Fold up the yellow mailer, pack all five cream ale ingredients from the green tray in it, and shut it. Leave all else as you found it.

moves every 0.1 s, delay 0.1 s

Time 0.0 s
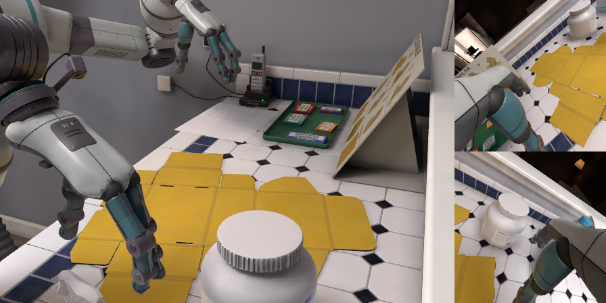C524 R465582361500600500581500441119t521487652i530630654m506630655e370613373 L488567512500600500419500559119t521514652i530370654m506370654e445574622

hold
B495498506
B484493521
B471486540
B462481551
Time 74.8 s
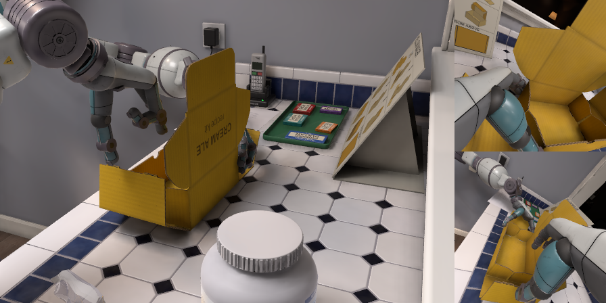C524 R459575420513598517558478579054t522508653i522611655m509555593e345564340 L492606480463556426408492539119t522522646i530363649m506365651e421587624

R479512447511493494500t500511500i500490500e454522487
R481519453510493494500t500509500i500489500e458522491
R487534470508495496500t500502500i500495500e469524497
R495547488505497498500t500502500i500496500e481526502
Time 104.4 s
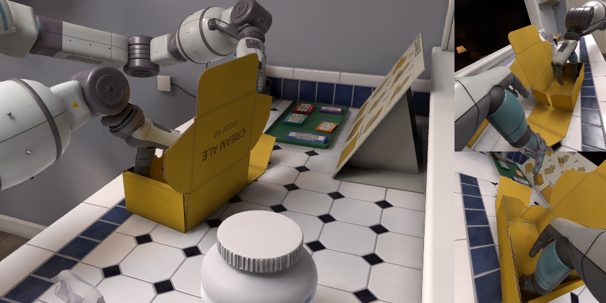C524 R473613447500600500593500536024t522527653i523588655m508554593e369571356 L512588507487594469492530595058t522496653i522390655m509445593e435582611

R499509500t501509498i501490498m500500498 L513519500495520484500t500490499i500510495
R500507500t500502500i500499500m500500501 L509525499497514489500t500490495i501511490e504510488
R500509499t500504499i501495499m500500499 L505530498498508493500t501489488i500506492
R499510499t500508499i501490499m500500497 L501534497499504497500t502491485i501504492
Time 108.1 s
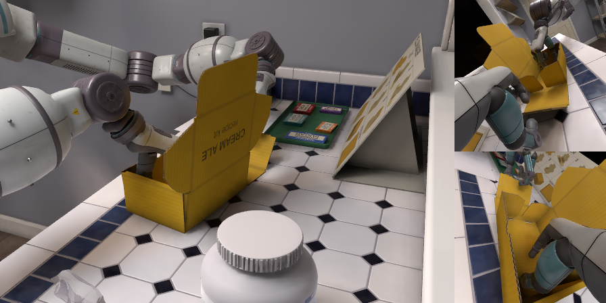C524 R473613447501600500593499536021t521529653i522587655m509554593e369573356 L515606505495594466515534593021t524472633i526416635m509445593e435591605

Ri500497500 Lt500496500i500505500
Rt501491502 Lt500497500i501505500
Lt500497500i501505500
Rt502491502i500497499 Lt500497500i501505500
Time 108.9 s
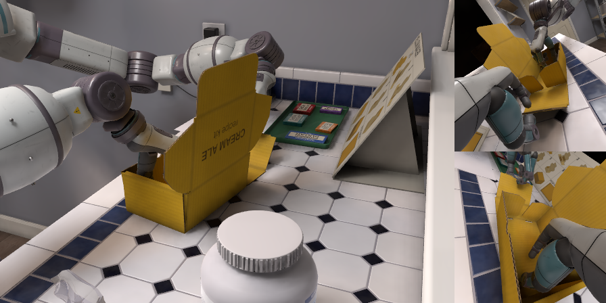C524 R473613447500600500593500536020t521530653i522586654m509554593e369573356 L515606505495594466514534593005t524462633i527428635m509445593e435591605

Ri500498500 Lt500496500i500505500
Rt502490501 Lt500496500i500504500
Ri500499500 Lt500499500i500501500
Lt501498499i501502498m500500499
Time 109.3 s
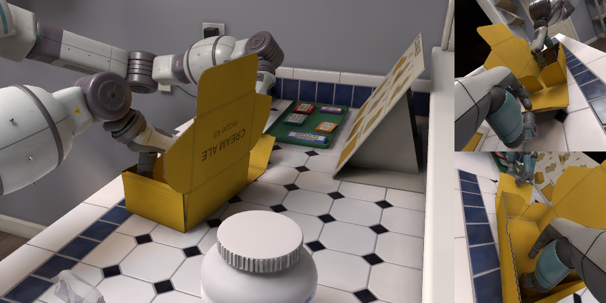C524 R473613447500600500593500536020t521529653i522586654m509554593e369573356 L515606505495594466515535593000t524458633i528433635m509445591e435591605

Lt501495497i501505496m500500496
Rt502489501 L501501499t501492496i501508495
Ri500499500 L499492495504500500500m500500496
Ri500500501 L496480491509500499500t501492497m500500496
L493473486511500498500m500500496
Ri500501500 L492473483511500498500i502508496m500500496
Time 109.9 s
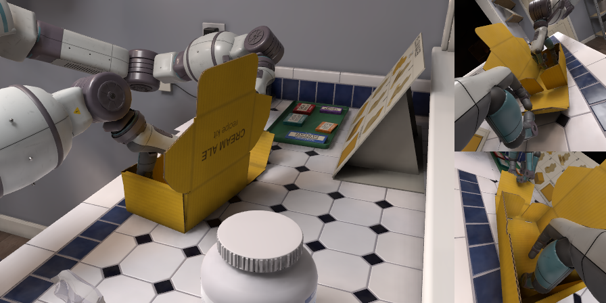C524 R473613447501600500593500536021t522528653i522585655m509554593e369573356 L513601503496596473515527595000t524457633i528433635m509445586e438587603

L490475480511500499500t501492497m500500496
Rt501492501i500501500 L489477478511500499500
Rt501493501 L488480477511500499500i501508497m500500496
L487483476511500498500
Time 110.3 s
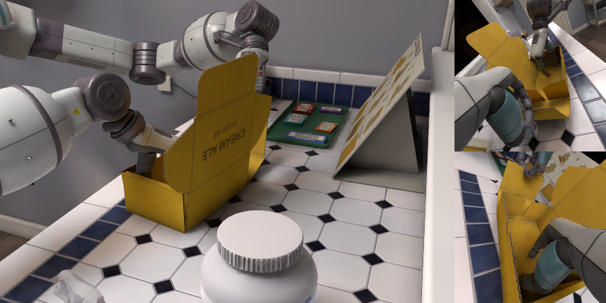C524 R473613447500600500593500536023t522527653i522586654m509554593e369573356 L507590494498600491516509598000t524456633i529435635m509445581e445581597

Rt501494501 L485486474511500498500
L484490473510500499500t502491496i501509495m500499499e514488480
Rt501495501 L484493471510500499500
L484495470510500499500
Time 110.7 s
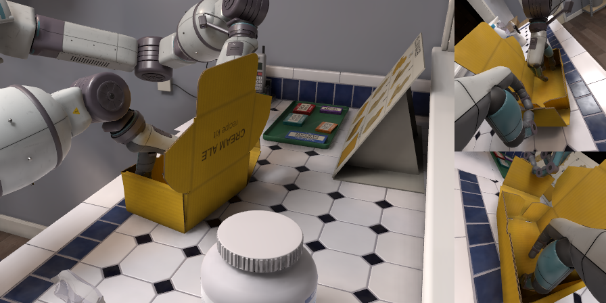C524 R473613447500600500593500536023t522527653i522586654m509554593e369573356 L500585484501600506516493599000t523456633i529436636m509444579e450576588

Rt500496501 L484499470510500499500
L484503471510499499500
Ri499501500 L489504478507499499500
Rt500496501 L496503489503500500500
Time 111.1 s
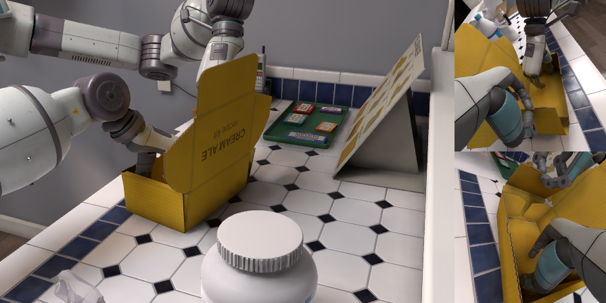C524 R473613447500600500593500536022t522528653i522587655m509554593e369573356 L493584475503598520515480597000t523456633i529435637m509444579e455574577

hold
Rt500496501i500501501
hold
Rt500497501i500501501 L502503499t504490497i501508495
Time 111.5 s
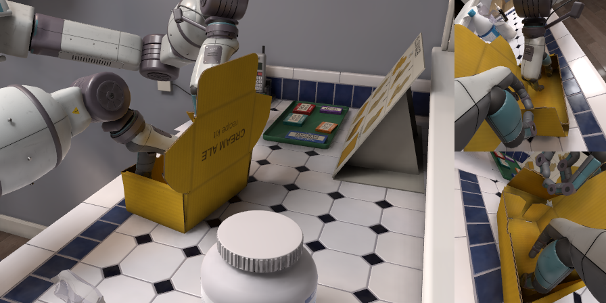C524 R473613447500600500593500536022t522528654i522587655m509554593e369573356 L493584474504598521516479596000t523457633i529435637m509444579e455574577

Lt504497505i499497507m500500501
Lt502519518i494472518m500501505
Lt497541520i495449517m500502509
Lt496549512i494448507m500501511
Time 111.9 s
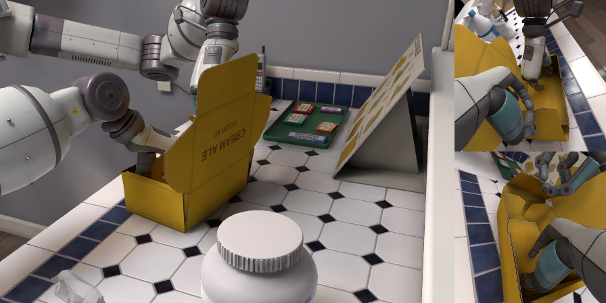C524 R473613447500600500593500536022t522528654i522587655m509554593e369573356 L493584474503598521515479597030t524476651i524405655m509446584e455574577

Rt500497500 Lt493536501i498469499m500500509
Lt501517497i499487497
Ri500501500 Lt502508498i500494498
Rt500498501
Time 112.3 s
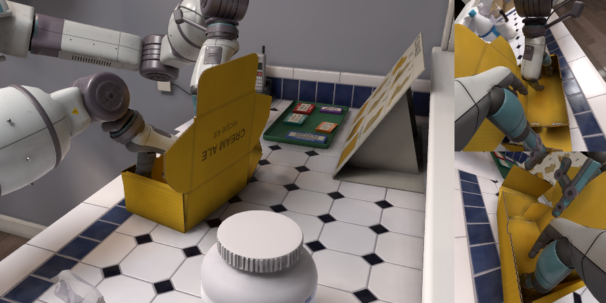C524 R473613447501600500593499536022t522528653i522587655m509554593e368573356 L493584474503598520515479597082t521511652i522373654m509446593e455574577

hold
hold
Rt499498500
hold
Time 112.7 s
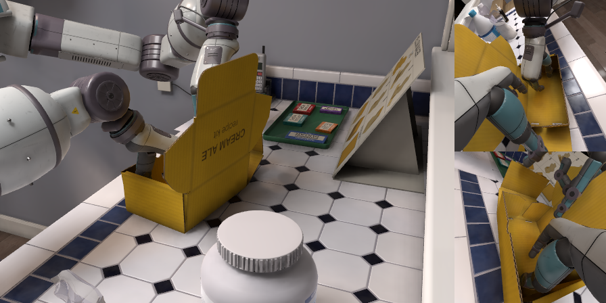C524 R473613447500600500593500536022t522528653i522587655m509554593e369573356 L493584474503598520515479597085t521514652i522371653m509446593e455574577

hold
Rt499499500i499500500
Ri499500500
Ri500499500
hold
Rt499500500
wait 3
Rt499501501 L504491506492505502500t500498501i500509502
L506480513484509504500t500494502i500512502
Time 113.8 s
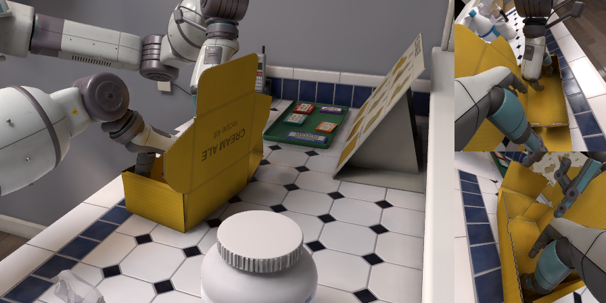C524 R473613447501600500593499536022t522529653i522588655m509554593e368573356 L493581475503599513520487597081t521513652i522376654m509446593e455574578

L510476520480511505500t500491501i500513501
R500516499 L514482523481511506500t500490501i500511500
L523491531483510506500t500490500i500510500
L530500539486509506500t499490500i499510500e492505516
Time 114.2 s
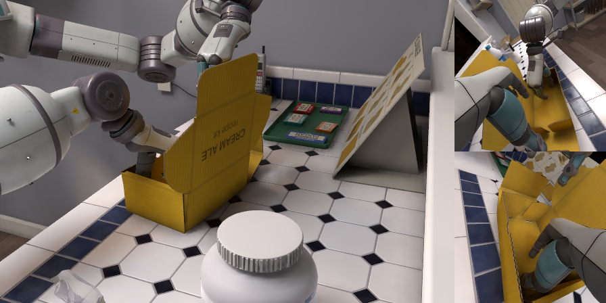C524 R473613447500600500593500536021t521529654i522588655m509554593e369573356 L499574485495599487535514593061t522500654i522391655m509446593e451577586

Rt499500500i500498500 L535506545488508506500t500490500i500511500e494502513
L536508547488507505500t500490500i500511500
L535512545489507505500t500490500i500505500
Ri500498500 L532520540490507505500t500490500i500503500
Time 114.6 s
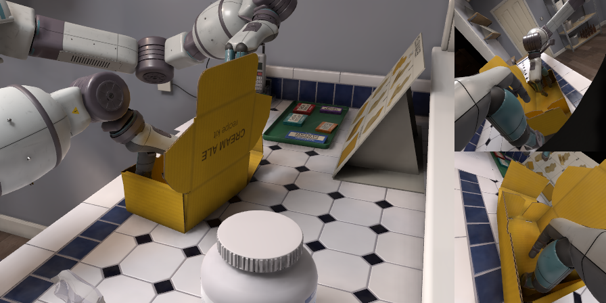C524 R473613447500600500593500535022t521529654i522588655m509554593e369573356 L513577504485594470543533584043t521487654i522402655m509446593e449579590

L522535525493505504500t500502500
L510549509496502503500t500497499i500509499m500500499
Rt499501499i500497500 L500549496498501502500t500500499i500501500m499500500e491519502
L494539489t500495500
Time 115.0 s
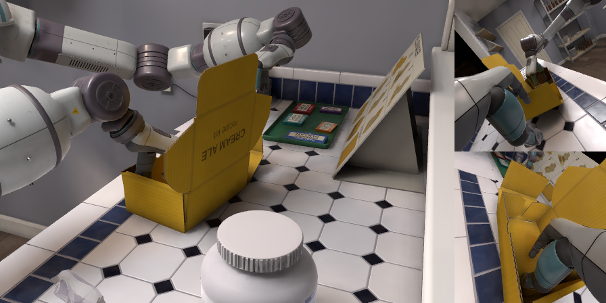C524 R473613447500600500593500536022t521528653i522587655m509554593e369573356 L516593507480591464544541580037t521484653i522408654m509446592e447585589

L490523482t500496500m500500501
L487511477
Rt499503500 L487499476
L487493476
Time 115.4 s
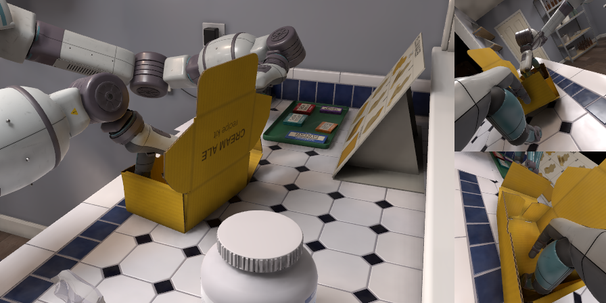C524 R473613447501600500593499536022t521528653i522587655m509554593e368573356 L509597498481592465544540580035t521481653i522405655m509446593e445590589

Ri500498500 L486491476499500501500
Rt499503500 L486492476i499499500
Rt499503500 L486494475498500501500e499504498
L486496474498500501500
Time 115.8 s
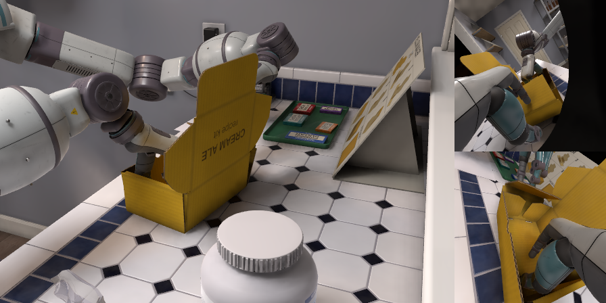C524 R473613447501600500593499536022t521528653i522587655m509554593e368573356 L502593488480591463544542580035t521481653i521405655m509446593e445592587

L486500474498500502500i500498500
Rt499503500 L487503475
L488505477500500500500
L489506479503499498500
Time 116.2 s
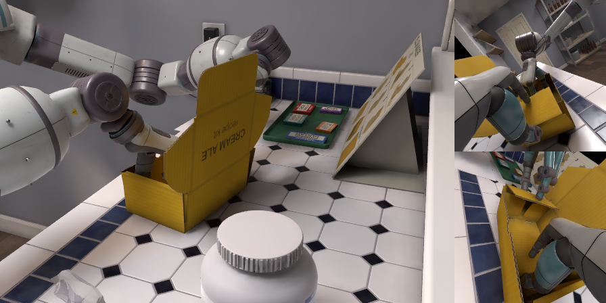C524 R473613447501600500593499536022t521529653i522587655m509554593e368573356 L496594478480591463544542580036t521481653i521403655m509446593e444595584

Rt499504500 L492505483508500495500
L494505486514500493500t500499500
Ri501497500 L497506490516500492500t500497500i500503500m500500499
L498510492517500491500t500493500i501507500m500500497
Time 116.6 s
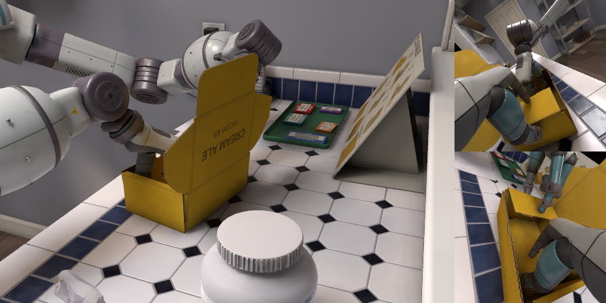C524 R473613447501600500593500536021t521529654i522588655m509554593e368573356 L493595474488597479547524585036t521481653i521403655m509446593e447591581

L499512494517500491500t500491499i501509499m500501496e510483494
Ri501496499 L500513496516500492500t501494499i501505499m500500496
L501509498510500495500t500495500i500504500m500500496
Lt500498500i500501500m500500496
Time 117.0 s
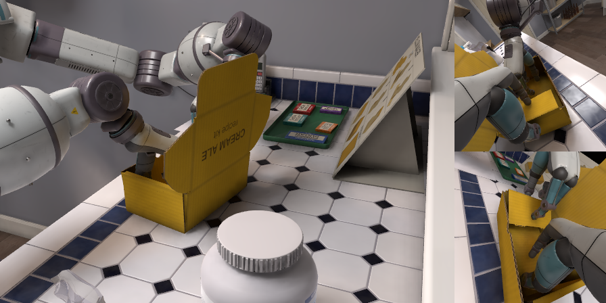C524 R473613447500600500593500536021t521529653i522588655m509554593e369573356 L493599473500600500548500588027t521476653i522410654m509446588e451585579

Li500499500m500500496
Lt501499500i500498500m500500499
Ri501495500 L503503499t501498500i500500501m500500502
L504504501500502500500t501491499i501507499m500500502
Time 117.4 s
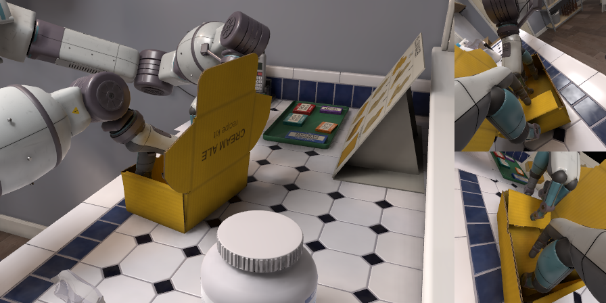C524 R473613447500600500593500535021t521529654i522588655m509554593e369573356 L493599473500600500548500588028t521476653i522409654m509446586e451585579

Rt499503499 L506506504500503500500t501490499i501508499m500499499
L508507506500504500500t500495499i500504499
L508508506501504500500t499495500i500504500m500500499
L508508505501504500500t499496500i500505500
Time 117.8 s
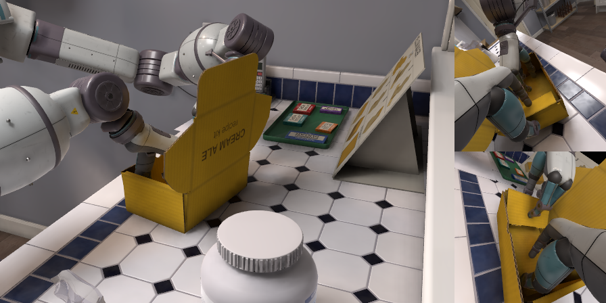C524 R473613447501600500593499536022t521529653i522587655m509554593e368573356 L495601475500600500553500585019t522469652i522413654m509445585e451585578

L508508505501504500500t500499500i500503500m500500501
Rt499504500 Lm500500501
R502502500500500500500i501495500 L501500498500499500500t501498500i501506499m500500502
hold
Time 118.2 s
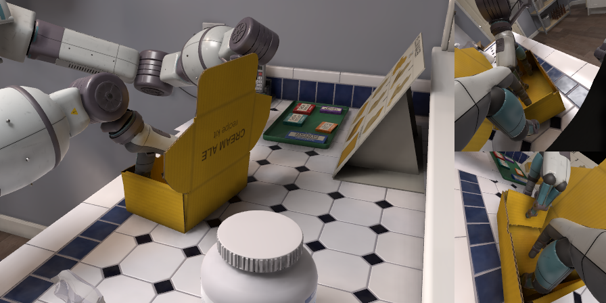C524 R473613447501600500594499535017t521532653i523584655m509554593e368573356 L496602476500600500555500584015t522466652i523415654m509446587e451585578

Rt500502500 L501500499t500498500
Rt500499500i499502500 Lt500498500i500504500
hold
Rt500498500i499503500
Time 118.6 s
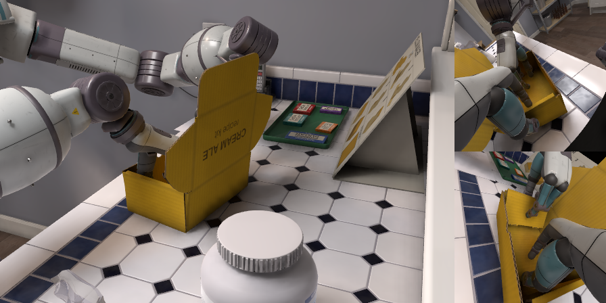C524 R473613448501600500593499536017t521532653i523584655m509554593e368573356 L496602476500600500555499584013t522464652i523416655m509446587e451585578

R500504499i499503500 L502502501t500498500i501505499
R500509500500500501500t501497500i499504500 L503503503i501506499
R499513500t501496500 L503504505501501500500t500498500
R499514500i499504500 L503504504
